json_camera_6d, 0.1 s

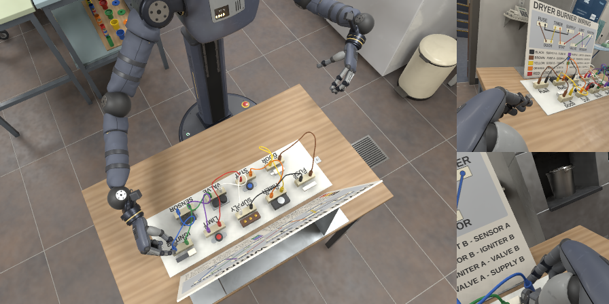R -171 292 1060, 86 37 35, -13 83 -55, 0, tips 15 38 124, 16 60 126, 6 45 63, -10 43 56, -22 42 51. L 352 -271 1240, -74 52 43, -27 -81 53, 96, tips 15 12 123, 21 -106 124, 4 -106 125, -13 -107 122, -28 -104 102. Camera 1131, -4 -46 -89
{"right": {"position": [-0.171, 0.292, 1.060], "rotation": [0.495, -0.426, -0.758, -0.131, 0.825, -0.549], "gripper": 0.000, "thumb": [0.015, 0.038, 0.124], "index": [0.016, 0.060, 0.126], "middle": [0.006, 0.045, 0.063], "ring": [-0.010, 0.043, 0.056], "little": [-0.022, 0.042, 0.051]}, "left": {"position": [0.352, -0.271, 1.240], "rotation": [-0.621, -0.274, -0.734, -0.267, -0.807, 0.527], "gripper": 0.096, "thumb": [0.015, 0.012, 0.123], "index": [0.021, -0.106, 0.124], "middle": [0.004, -0.106, 0.125], "ring": [-0.013, -0.107, 0.122], "little": [-0.028, -0.104, 0.102]}}

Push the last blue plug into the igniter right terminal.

{"right": {"position": [-0.171, 0.293, 1.061], "rotation": [0.511, -0.421, -0.749, -0.129, 0.824, -0.552], "gripper": 0.000, "thumb": [0.016, 0.047, 0.121], "index": [0.016, 0.052, 0.123], "middle": [0.006, 0.045, 0.063], "ring": [-0.010, 0.043, 0.056], "little": [-0.021, 0.041, 0.051]}, "left": {"position": [0.352, -0.271, 1.240], "rotation": [-0.622, -0.275, -0.733, -0.267, -0.806, 0.529], "gripper": 0.096, "thumb": [0.015, 0.012, 0.123], "index": [0.021, -0.106, 0.124], "middle": [0.004, -0.106, 0.125], "ring": [-0.013, -0.107, 0.122], "little": [-0.028, -0.104, 0.102]}}
